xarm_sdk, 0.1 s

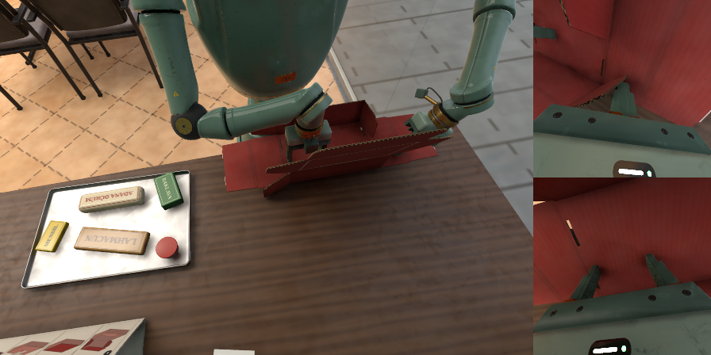R 323 -2 815, 1 0 -100, 13 99 0, 80. L 400 249 827, -7 -49 -87, 12 86 -49, 0. Base. Camera 729 -217 1482, -49 12 -86, 31 95 -5
right.set_servo_cartesian([322.8, -1.8, 814.8, 180.0, 0.5, 172.4])
right.set_gripper_position(622)
left.set_servo_cartesian([399.8, 248.6, 826.8, -150.4, 0.1, 172.0])
left.set_gripper_position(0)
base.move(0.0, 0.0, 0.0)

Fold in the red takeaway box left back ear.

right.set_servo_cartesian([320.1, -2.3, 806.5, 180.0, 0.0, 172.6])
left.set_servo_cartesian([385.2, 237.9, 827.0, -156.3, 0.2, 171.5])
